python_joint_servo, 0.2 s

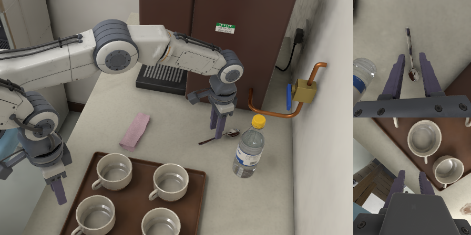R joints -52 20 120 0 39 9, 499 101 165, 0 0 -100, 68 -73 0, 28. L joints 27 71 47 0 61 3, 812 462 42, 2 1 -100, -51 86 0, 28. Torso joints 766. Camera 787 -284 893, -8 67 -74, 98 19 6
right.servo_j([-0.913, 0.356, 2.100, 0.007, 0.685, 0.160])
right.gripper.move(0.028)
left.servo_j([0.480, 1.235, 0.826, 0.002, 1.065, 0.053])
left.gripper.move(0.028)
torso.move(0.766)

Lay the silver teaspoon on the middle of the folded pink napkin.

left.servo_j([0.480, 1.292, 0.695, 0.003, 1.157, 0.052])
